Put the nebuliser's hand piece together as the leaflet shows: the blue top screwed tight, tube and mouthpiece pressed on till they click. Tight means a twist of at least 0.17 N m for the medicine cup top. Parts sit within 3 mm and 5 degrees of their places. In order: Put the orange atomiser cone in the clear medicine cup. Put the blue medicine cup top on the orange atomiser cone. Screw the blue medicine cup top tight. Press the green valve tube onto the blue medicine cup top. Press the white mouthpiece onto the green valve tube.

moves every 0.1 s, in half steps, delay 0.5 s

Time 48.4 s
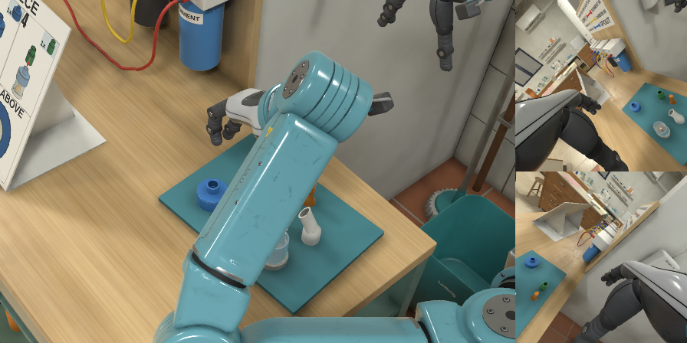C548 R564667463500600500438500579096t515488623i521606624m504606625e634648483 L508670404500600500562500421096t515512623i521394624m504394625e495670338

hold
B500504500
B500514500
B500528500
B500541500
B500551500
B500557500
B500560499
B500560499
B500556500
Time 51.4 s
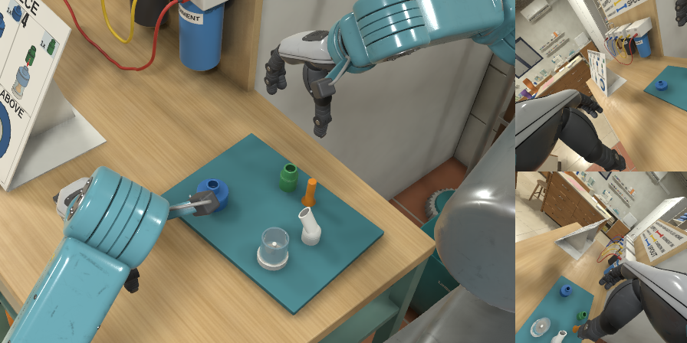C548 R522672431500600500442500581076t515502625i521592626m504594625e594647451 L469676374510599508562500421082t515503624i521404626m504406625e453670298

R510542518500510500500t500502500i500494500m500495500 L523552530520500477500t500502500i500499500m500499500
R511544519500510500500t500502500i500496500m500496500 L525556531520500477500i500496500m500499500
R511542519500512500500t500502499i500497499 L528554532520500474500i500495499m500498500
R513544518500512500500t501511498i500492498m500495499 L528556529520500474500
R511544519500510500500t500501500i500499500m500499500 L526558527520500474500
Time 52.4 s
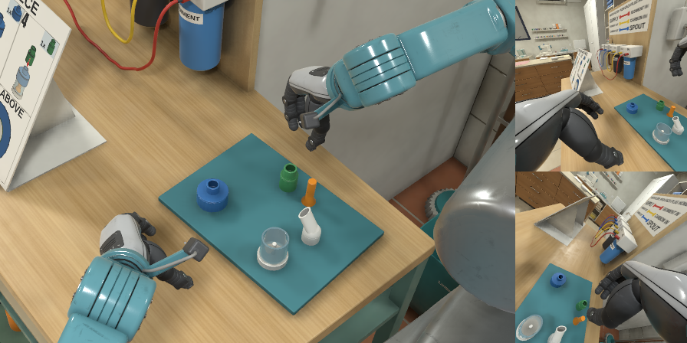C548 R527693440500600500458500591024t516528623i521566624m504568625e601649454 L483701390548580537561500421074t515498625i521408625m504408625e457684285

R510540518500510500500 L532550533517500480500
R510538518500510500500 L535546534514498483500
R509536516500510500500 L538542531512498487500
R509538513500510500500 L538538528509500489500
R509536513500508500500 L535534525508500491500
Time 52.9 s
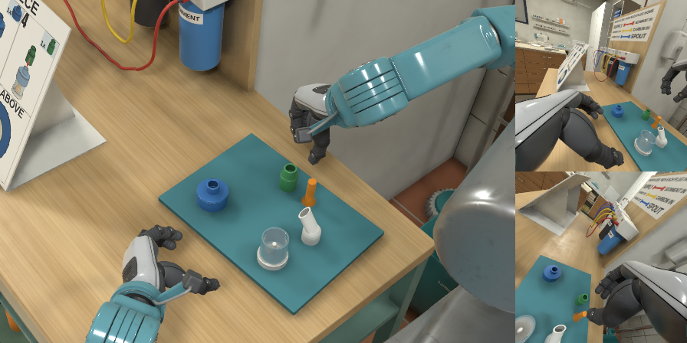C548 R530704445500600500467500594030t515525624i521569625m504569625e603655456 L491716399564559549561500421075t515498625i521408625m504408625e461696284

R506534513500508500500 L534530526508500491500
R506530513501508502500 L532528525506500492500
R505530512500508500500 L530524522505500493500
R506526510500506500500 L526522520505500493500
R505522509500504500500 L523520517505500493500
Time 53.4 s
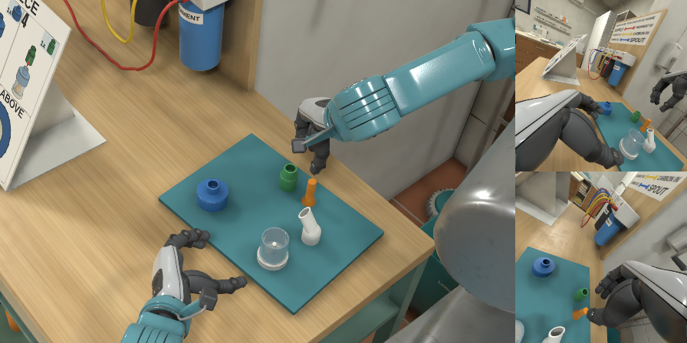C548 R533715449500600500475500597030t515524624i521569625m504569625e605660457 L501726408571544555562500421075t515498625i521408625m504408625e469712289

L514512509
R501504502500502500500 L505504503
hold
hold
hold
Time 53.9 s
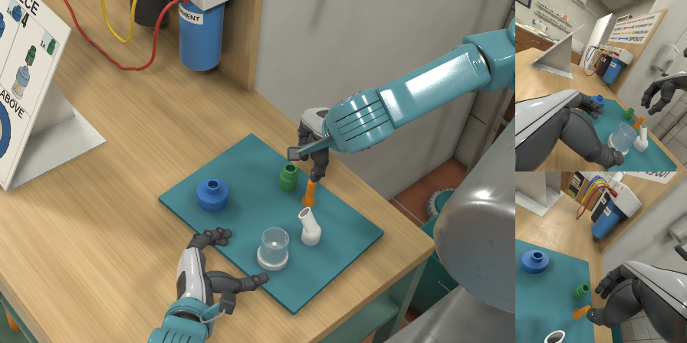C548 R535723452500600500482500598030t515524624i521569625m504569625e606665457 L509733414574535558561500421075t515498625i521408625m504408625e477723295

R500502500t500502500i500499500 L503502503t500496500i500506500m500505500
R502506499t501508499i500495499m500499500 L507502508
R502510499t500503500i500499500m500500501 L511504509i500506500m500505500
R502512499t501507498i500496499m500498499 L512506511t500497500m500504500
R502514499t500497500i500501500m500499500 L513508512t500497500
R502514499m500499500 L515508514t500501500i500501500m500501500
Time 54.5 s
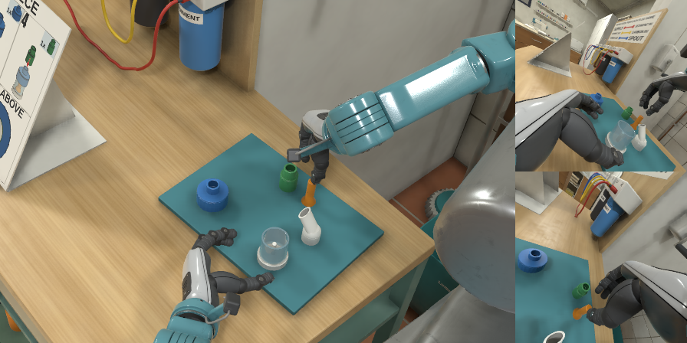C548 R535723453500600500483500599030t515525624i521569625m504569625e606666458 L510734415574534558562500421073t515497625i521410625m504409625e478724296

R500514500i500502501 L516508512t500494500i500505500m500502500
R500514500 L516508512t500499500i500501500m500501500
R500514500 L516508512t500496500i500502500m500502500
R499512498 L516506512t499500500i500498500m500499500
R499512498 L513506512i500498500
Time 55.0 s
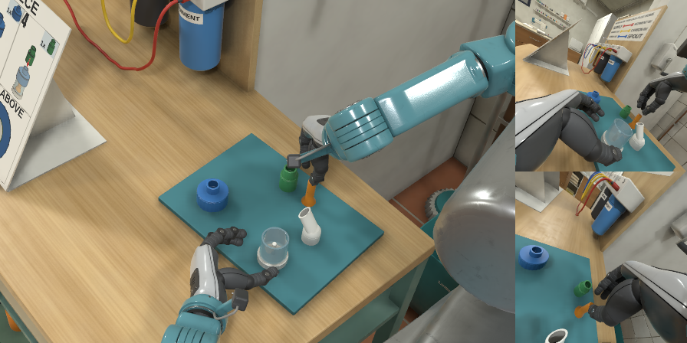C548 R535726452500600500483500598023t516529623i521566625m504568625e606667458 L513735417574534558561500421062t516493625i521415625m504415625e481726298

R502512499 L512506511t500501500
R502510499 L509506508
R500508500 L508504506
L504502505
hold
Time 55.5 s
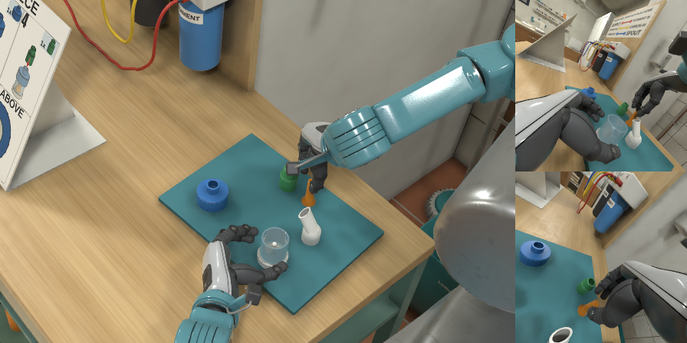C548 R535730452500600500483500598026t515526624i521568626m504568625e605669457 L517737421574534558561500421058t515490625i521417625m504416625e485730302

hold
L500500500
hold
Rt500504501i500494500m500495500 L502500499t500496500i500505500m500505500
R502502499 L504498499
